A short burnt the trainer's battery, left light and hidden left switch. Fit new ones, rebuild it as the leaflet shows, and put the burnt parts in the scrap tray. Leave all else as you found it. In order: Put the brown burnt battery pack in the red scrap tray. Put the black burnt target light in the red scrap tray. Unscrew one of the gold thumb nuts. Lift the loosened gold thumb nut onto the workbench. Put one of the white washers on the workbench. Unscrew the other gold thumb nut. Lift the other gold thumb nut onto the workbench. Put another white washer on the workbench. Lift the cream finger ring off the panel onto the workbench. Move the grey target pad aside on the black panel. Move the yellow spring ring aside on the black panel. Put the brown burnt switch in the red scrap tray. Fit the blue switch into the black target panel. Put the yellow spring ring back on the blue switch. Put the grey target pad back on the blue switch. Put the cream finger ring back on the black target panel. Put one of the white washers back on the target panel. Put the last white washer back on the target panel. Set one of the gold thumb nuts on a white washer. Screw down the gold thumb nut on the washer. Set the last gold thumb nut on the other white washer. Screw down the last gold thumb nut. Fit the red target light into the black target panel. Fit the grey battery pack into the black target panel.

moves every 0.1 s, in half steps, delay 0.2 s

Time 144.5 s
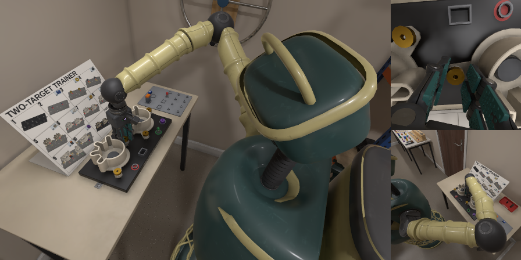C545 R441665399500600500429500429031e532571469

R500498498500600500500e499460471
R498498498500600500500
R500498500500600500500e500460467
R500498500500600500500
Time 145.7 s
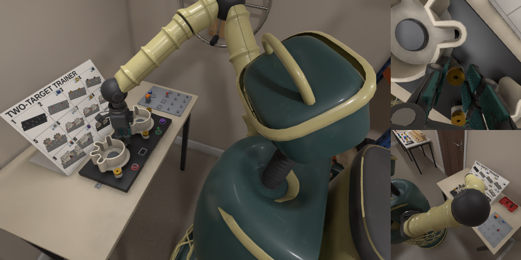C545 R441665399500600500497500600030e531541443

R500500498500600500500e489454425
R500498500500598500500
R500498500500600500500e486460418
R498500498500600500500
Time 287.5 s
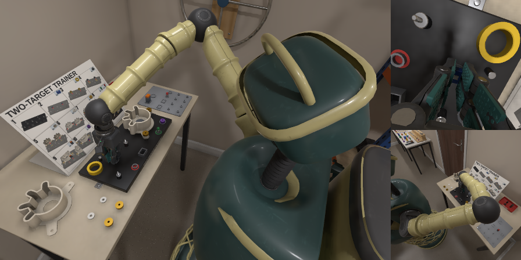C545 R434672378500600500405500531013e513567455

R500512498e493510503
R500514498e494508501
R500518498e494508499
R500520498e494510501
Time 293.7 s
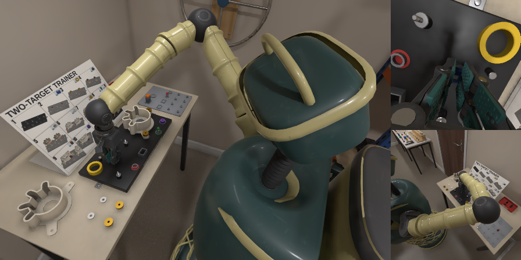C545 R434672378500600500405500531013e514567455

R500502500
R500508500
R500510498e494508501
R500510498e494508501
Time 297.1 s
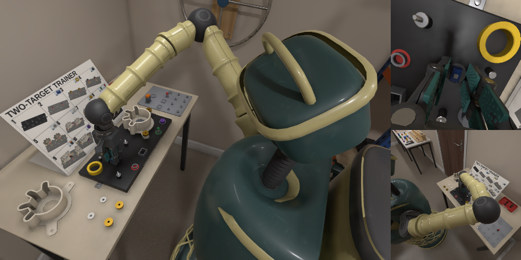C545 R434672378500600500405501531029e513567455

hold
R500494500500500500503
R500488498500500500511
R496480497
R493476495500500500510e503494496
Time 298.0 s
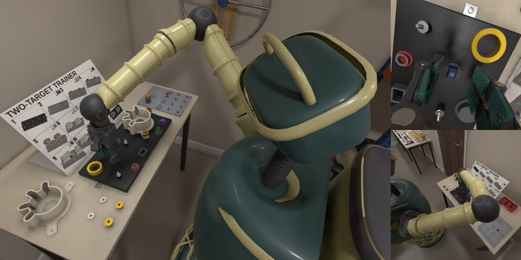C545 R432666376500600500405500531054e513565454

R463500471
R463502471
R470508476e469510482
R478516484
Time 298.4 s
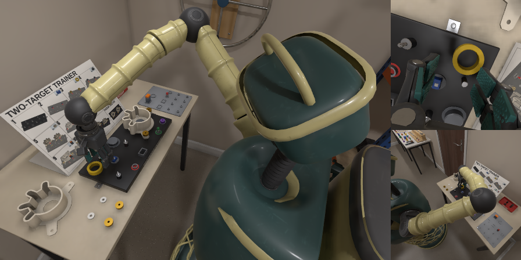C545 R424666370501600500405500531063e506565448

R488520490
R493520495
R498522498
R500522500
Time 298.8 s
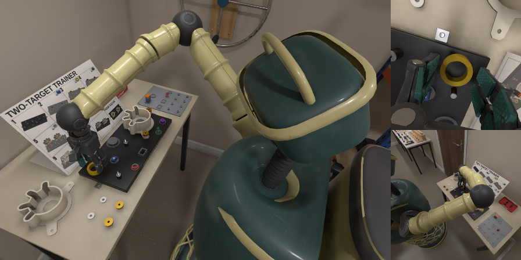C545 R419669366500600500405500531063e500567444

R500516500
R500510498
hold
hold
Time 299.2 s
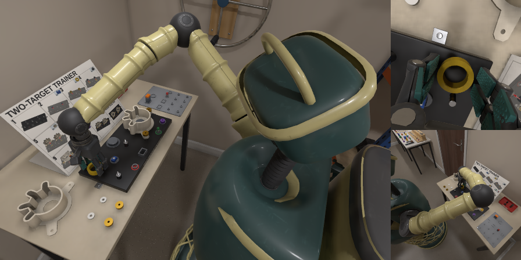C545 R419673366500600500405500531063e498568444

hold
R500500500500500500460
R500500500500500500460
R500500500500500500460
R500500498500500500490
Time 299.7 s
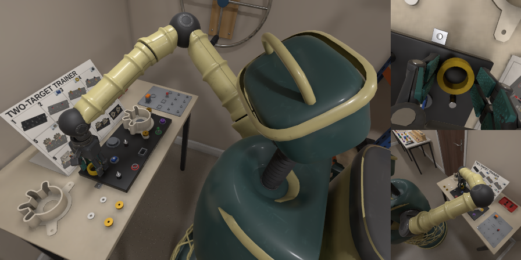C545 R419674366500600500405500531058e498568444

R500500498500500500490
R500500500500500500490
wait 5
R500494498
R500486498e504500503
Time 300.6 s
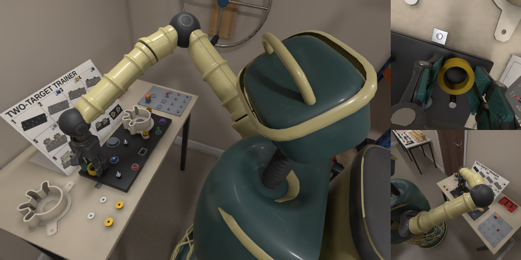C545 R419674366500600500405500531052e498568444

R500478500
R502474500
R506470503
R513472506
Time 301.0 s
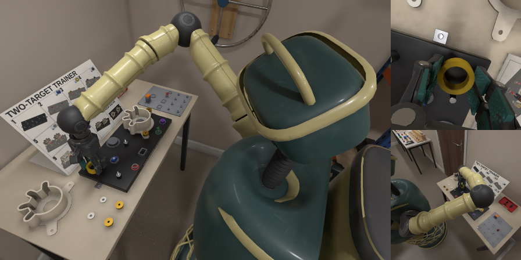C545 R419670366500600500405500531052e499568444

R524480514
R533488522e532496526
R536494527e535500531
R537498529e537498529
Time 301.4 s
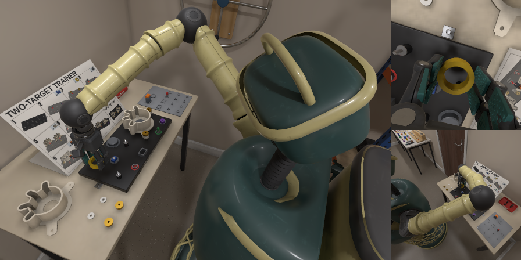C545 R423665369500600500405500531052e503564446

R536502527e536498527
R532504526e532500524
R524508523
R516512515
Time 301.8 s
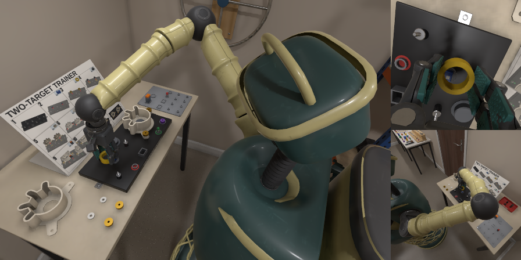C545 R431665375500600500405500531052e511564452

R507514507
R502516502
R502516500
R500516500
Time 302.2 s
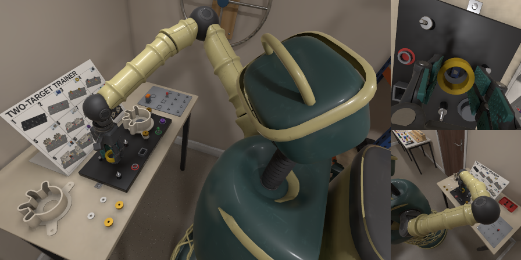C545 R434668378500600500405500531052e515565455

R500512500
R500506500
hold
hold
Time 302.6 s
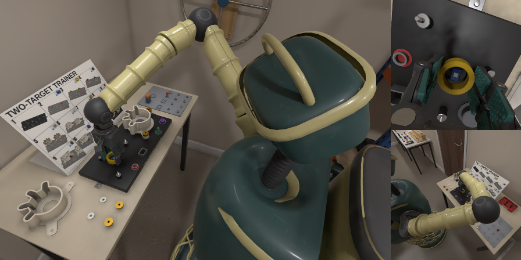C545 R434671378500600500405500531052e514566455

R500502498
R500504498
R498506500
R498508500
R500510500e497510506
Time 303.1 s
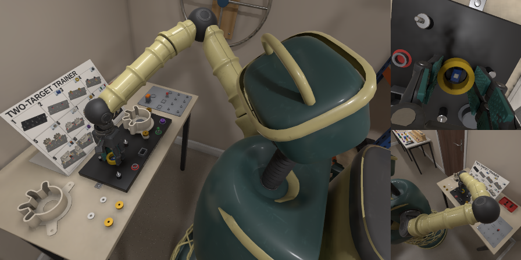C545 R435672378500600500405500531052e513566455

R502510500
R500512500
R500510498
hold
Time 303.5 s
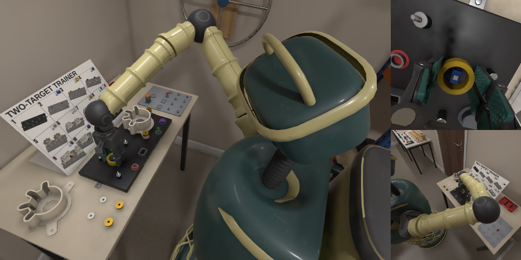C545 R434674378500600500405500531052e513568455

R500510498
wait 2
R500506500
R500502500500500500514
R500502500500500500511
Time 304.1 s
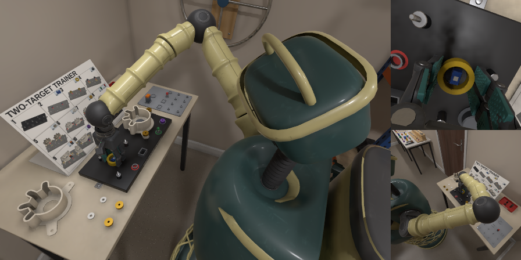C545 R434674378500600500405500531052e512568455

hold
hold
hold
hold
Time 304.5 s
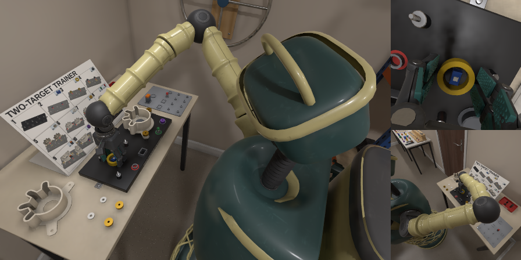C545 R434674378500600500405500531063e512568455

R500492498
R500484498
R500472500
R499466506500500500497
R493468519e518498511
R487474536
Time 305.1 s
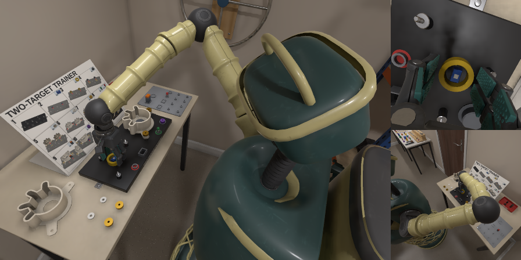C545 R434671378500600500405500531063e514566455

R485486550
R482494556500500500495
R481500560
R480500557e515518521
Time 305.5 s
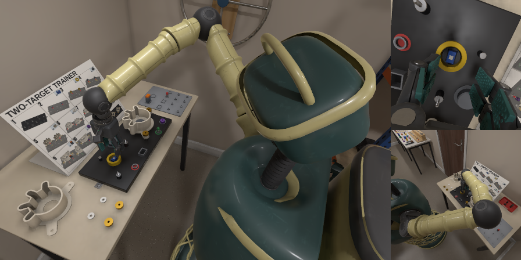C545 R432665385500600500405500531060e518566458

R483504548e511518518
R487512536e506514513
R494518523e501512508
R496522513e497510506
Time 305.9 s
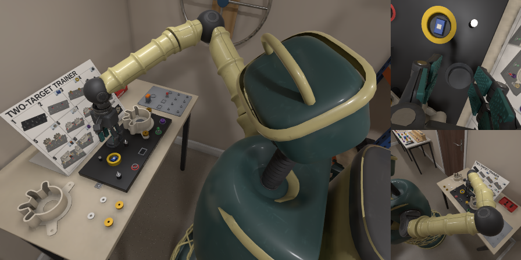C545 R428665398500600499405500531055e522570463

R499522506e495510503
R500522502
R500516498
R500510498
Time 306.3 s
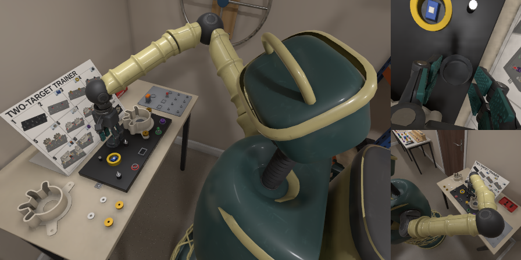C545 R427670401500600500405500531055e521572464

hold
hold
hold
R500500498500500500460
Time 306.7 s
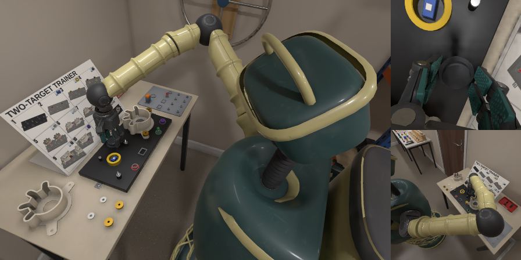C545 R427673401500600500405500531055e521573464

R500500500500500500460
R500500500500500500460
R500498500500500500460
R500500498500500500490
R500500498500500500490
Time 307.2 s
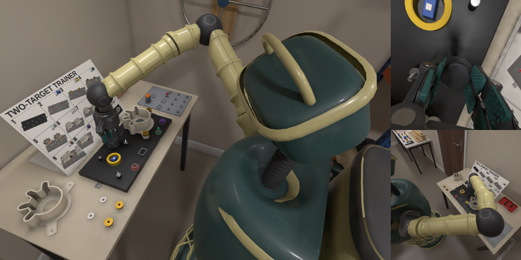C545 R427673401500600500405500531042e521573464

R500500500500500500490
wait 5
R500494498
R500486498
R500478500
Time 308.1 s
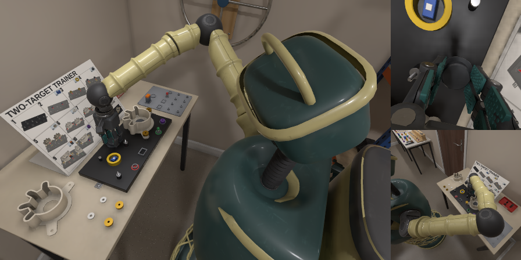C545 R427673401500600500405500531042e521573464

R500472500
R499468494e507490497
R502468488e505490497
R506472479e501486492
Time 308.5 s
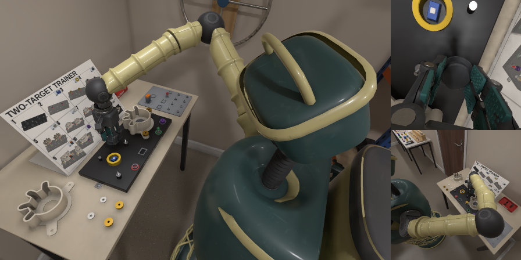C545 R427667401500600500405500531042e522571464

R510476469e498484487
R514486456e493484484
R518494444e487484481
R519500440e483484481
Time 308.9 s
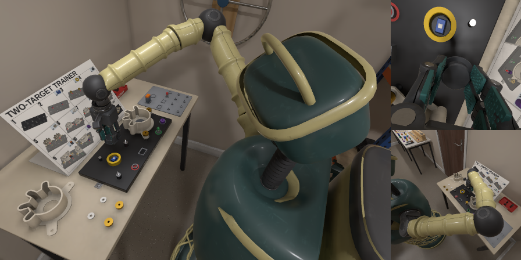C545 R429662396500600500405500531042e523568462

R518500444e483486481
R517504452e485490483
R513506462e486494485
R507508473e489498492
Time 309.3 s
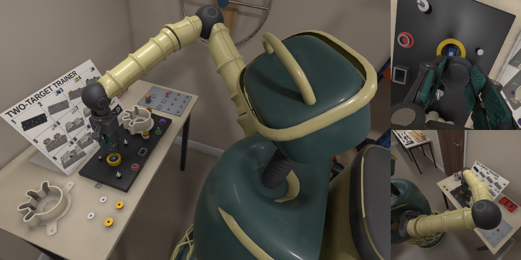C545 R433662383500600500405500531042e519564458

R505510483e489502494
R501514492e492504499
R500516498e494506501
R500512500e496506501
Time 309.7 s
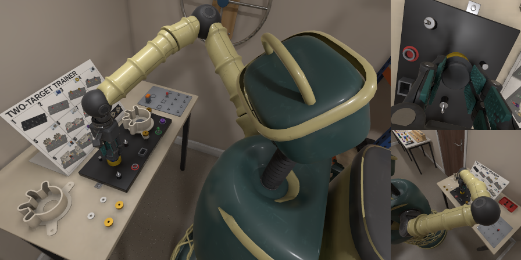C545 R434664378500600500405500531042e517563455

R500508500
hold
hold
hold
